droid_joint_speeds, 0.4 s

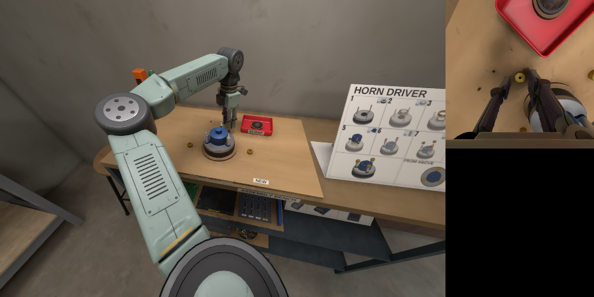R joints -43 111 87 83 70 95 17, 784 -12 55, 0 0 -100, -86 -51 -1, 33. Torso joints 555. Base. Camera 238 1 437, 71 1 -70, 2 -100 0

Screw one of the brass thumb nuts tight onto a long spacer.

[-0.01, -0.03, 0.02, 0.02, 0.02, -0.03, -0.01, 0.73, 0.000, 0.000, 0.000, 0.000]
